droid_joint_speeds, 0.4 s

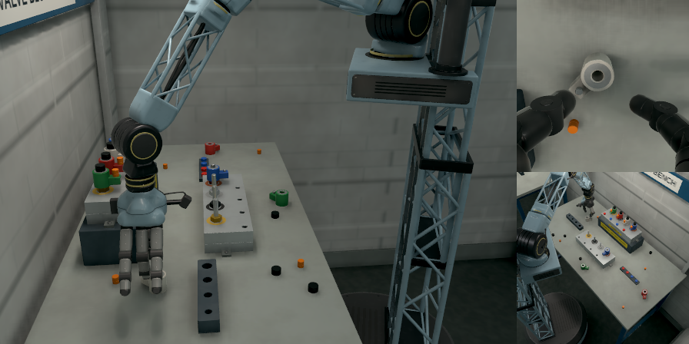R joints -51 68 -1 76 5 36 -63, 559 613 82, -1 3 -100, -33 94 3, 54, tips 0 -40 175, 30 125 157, 0 38 178, -30 124 157. Torso joints 767. Base. Camera 123 1445 684, 20 -90 -39, -97 -23 1

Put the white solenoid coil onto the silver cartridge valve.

[0.00, 0.04, 0.01, -0.04, 0.00, 0.01, 0.00, 0.64, 0.000, 0.000, 0.000, 0.000, 0.000, 0.000, 0.000, 0.000, 0.000, 0.000, 0.000, 0.000, 0.000, 0.000, 0.000, 0.000]
